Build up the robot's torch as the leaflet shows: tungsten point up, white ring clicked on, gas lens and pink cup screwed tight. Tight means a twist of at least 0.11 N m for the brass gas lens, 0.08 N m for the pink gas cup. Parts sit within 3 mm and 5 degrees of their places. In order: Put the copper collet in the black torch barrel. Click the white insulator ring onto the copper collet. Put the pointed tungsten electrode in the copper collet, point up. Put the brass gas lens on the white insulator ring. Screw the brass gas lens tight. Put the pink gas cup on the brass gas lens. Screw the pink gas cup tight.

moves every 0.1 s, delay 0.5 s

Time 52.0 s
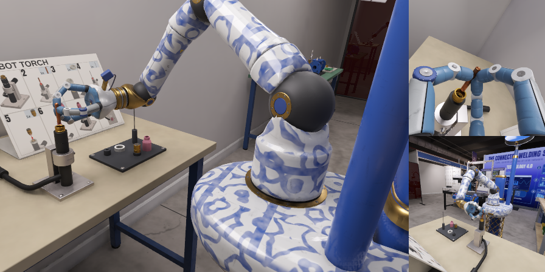C523 R415564417430500429429500570004t500485632i507504632m494504633e501498439

hold
hold
R500500500
R501501500
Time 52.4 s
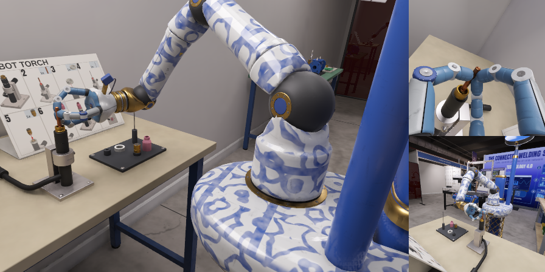C523 R415566417430500429429500570004t500485632i507504632m494504633e501500439

R501502500
R500503500
R500503500
hold
R500500500
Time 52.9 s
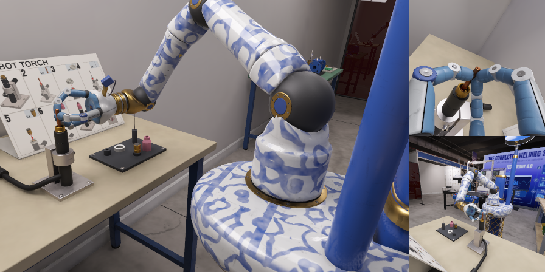C523 R415567417430500429429500570004t500485632i507504632m494504633e501500439

hold
hold
Rt500503498i497498497m503498497
R500499500t500499499i503502499m497502499
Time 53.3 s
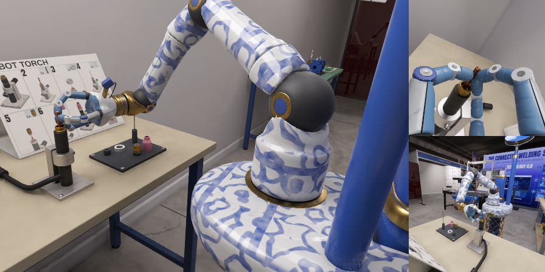C523 R415568417430500429429500570004t500485632i507504632m494504633e501501440

R500498500t500495500i509505500m490506500
Rt500493501i511506501m488507501
R500498500
R500498500
R501497501
R502496502
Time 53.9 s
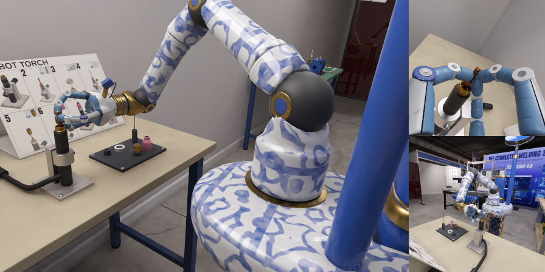C523 R415568417430500429429500570010t500484632i510506632m491506632e501501440

R505495504e501495498
R507495507
R510492510
R513490514
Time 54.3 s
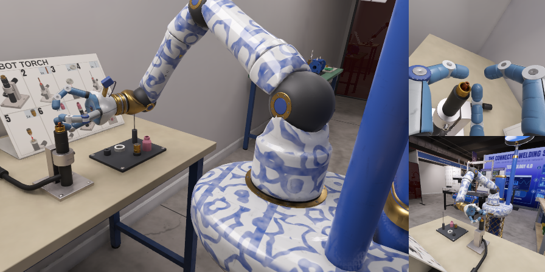C523 R415567417430500429429500570027t500478633i518511633m482511633e501500439

R513489514
R511491511
R506495506
hold
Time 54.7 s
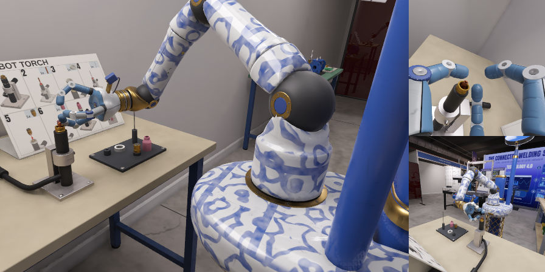C523 R418564420430500429429500570027t500478633i518511633m481511633e503498439

hold
R500500500
R500499500501500500500
R501498500502500498500
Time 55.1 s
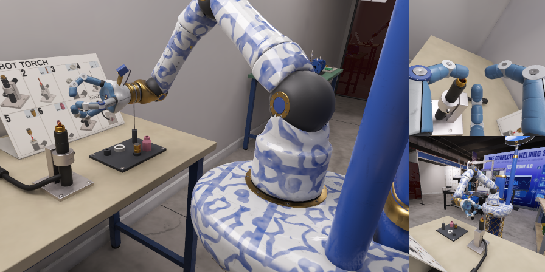C523 R423560425430500429429500570027t500478633i518511633m481511633e506495440

R501497500504500496500
R502494501507500493500
R502492501510500491500
R502491501512499489500
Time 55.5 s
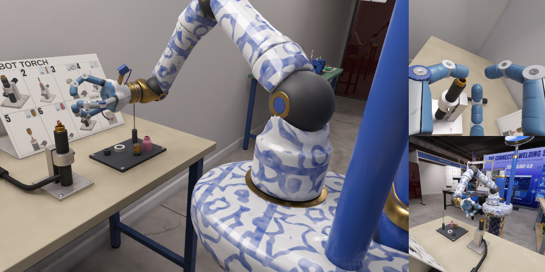C523 R423560425430500429429500570027t500478633i518511633m481511633e506495440

R502490502512499488500
R502490502512500488500
R502490501513500488500
R501490501513500488500
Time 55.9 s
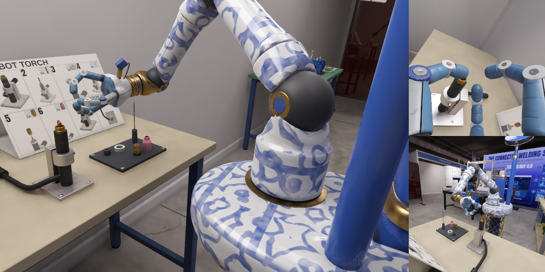C523 R423559425431514430429500570027t500478633i518511633m481511633e507488434

R501490502513500488500
R502490501513500488500
R502490501513500488500
R501490502513500488500
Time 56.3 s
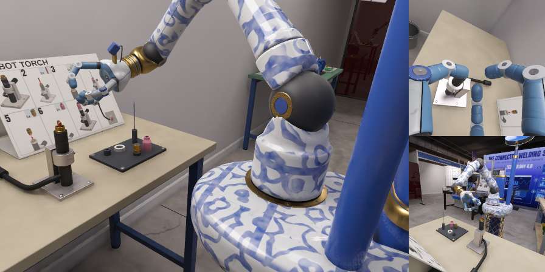C523 R424555426436540434428500570027t500478633i518511633m481511633e509477424

R501491502512500488500
R503492504512502489500
R504494508512504490500
R507496512510508494500
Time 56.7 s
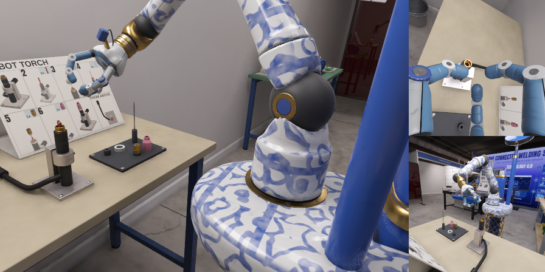C523 R426552427446563444428500570027t500478633i518511633m481511633e510470414

R509500516508513498500
R511501518508515500500
R511502520508516500500
R511502520507516500500
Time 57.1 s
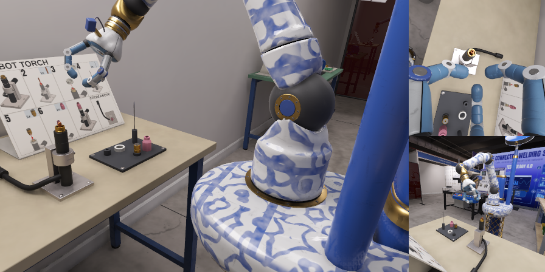C523 R427549430457580458430500572027t500478633i518511633m481511633e510466406

R511502520508516501500
R511502520508515501500
R511502520508515500500
R510503520508516500500
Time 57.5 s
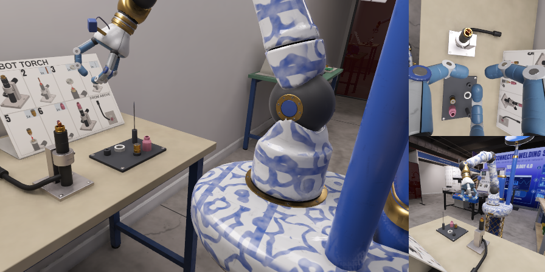C523 R432550438452585478447492585027t500478633i518511633m481511633e516462401

R510504520508516500500
R511503520508516500500
R510503520507516500500
R509503519507515500500
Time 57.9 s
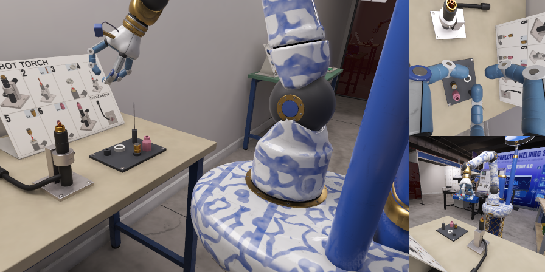C523 R437551448449586500469481593027t500478633i518511633m481511633e520459396

R509502518507514500500
R507501513506510500500
R505501509504507500500
hold
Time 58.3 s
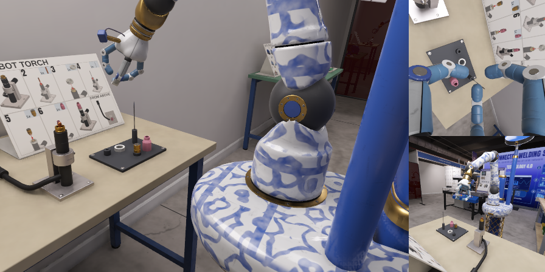C523 R441552458451584522492470595027t500478633i518511633m481511633e521458393

hold
hold
Rt500498502i502501502m498501502
Rt500485510i513508510m487507510
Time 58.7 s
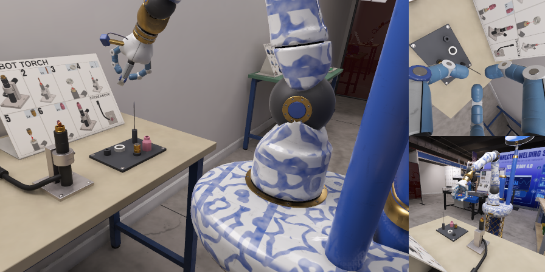C523 R445553464456582537507463592027t500478633i518511633m481511633e520458391

Rt500466515i532519516m468518516
Rt500450511i545526511m455526511
Rt500461504i539522503m461522503
Rt500474498m477513497
hold
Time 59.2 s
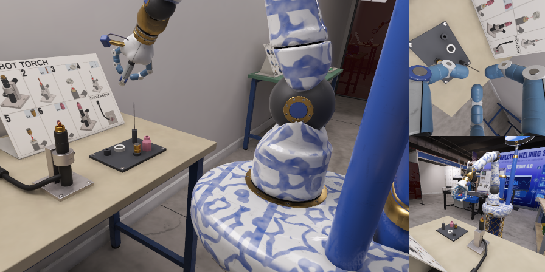C523 R445553465457582537508462592030t500477634i520511634m480512634e520458391

hold
hold
R496507504499500498500t500509500i496498500m505497500
R491517508497500496500t500513500i491495500m510495500
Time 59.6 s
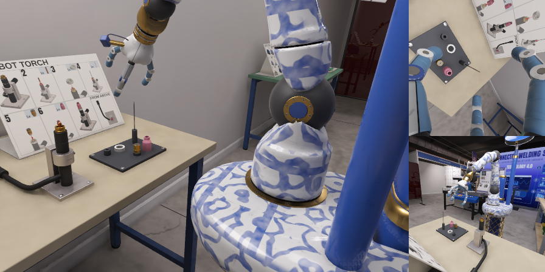C523 R445553465457582537508462592135t500426648i566538648m434538648e520458391

R487531510494499492500t500511500i491495500m510494500
R487542511492499488500t500507499i491495499m509495499
R488548510490499487500t500505499i491495499m509494499
R491549507489498486500t500505500i491495500m510494500
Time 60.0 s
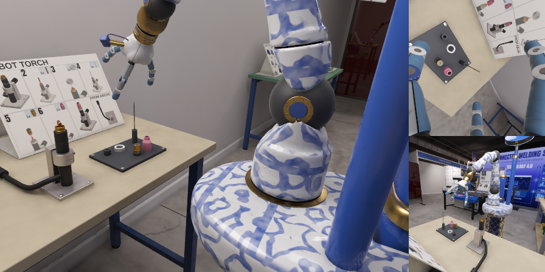C523 R445553465457582537508462592142t500419647i570541647m429541647e518459391

R494548506489498486500t500506500i490494500m511494500
R495548504489499486500t500507500i490494500m511494500
R496549503489499487500t500507500i490494500m511494500
R497547503490498488500t500508500i490494500m511494500
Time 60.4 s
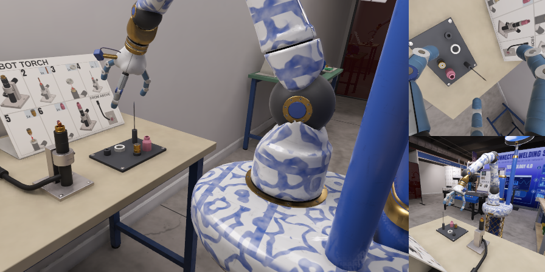C523 R440569469469591528502471596118t500433647i558534647m442533647e501469401

R498538502493499492500t500508500i490494500m510494500
R499526501497500496500t500508500i490494500m510494500
R500513500499500498500t500508500i489494500m510494500
Rt500511500i490494500m505497500
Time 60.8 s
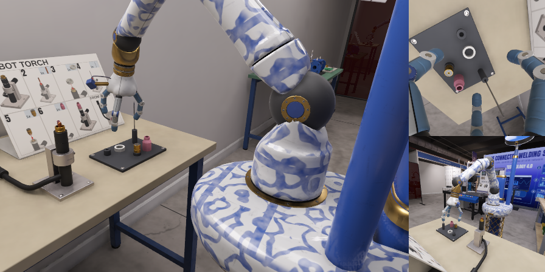C523 R438588471488598512496487599097t500440646i548528647m454527646e489482409

Rt500512500i495497500m504498500
Rt500512500i496498500m503498500
Rt500505500m501499500
Rt500507498i487493496m512493496
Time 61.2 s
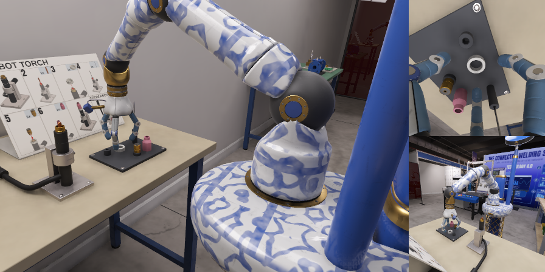C523 R437606471501600500493500600069t500451647i535520647m467519646e480500417

Rt500502500i499499500m501499500
R500501500t500506499i494497498m506497499
R500503500t500515495i485491492m516491493
R500504500t500499501i503502501m498501501
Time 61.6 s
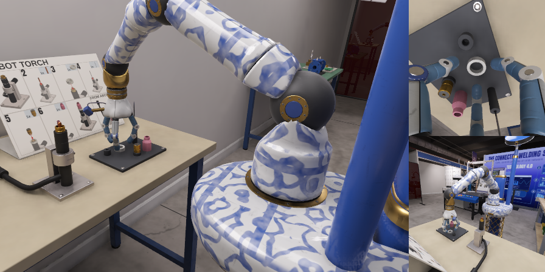C523 R437606471502600500493500600049t500465647i527516647m473516646e480500417

R500504500t500496502i509505503m492505503
R500504500
R500504500
R500504500m498501500
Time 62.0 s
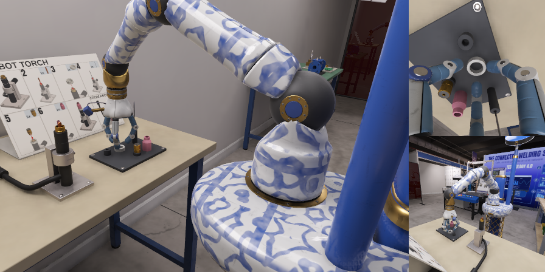C523 R437607471502600500493500600035t500471646i520512645m479512645e480500417

R500505500
R501504500
hold
hold
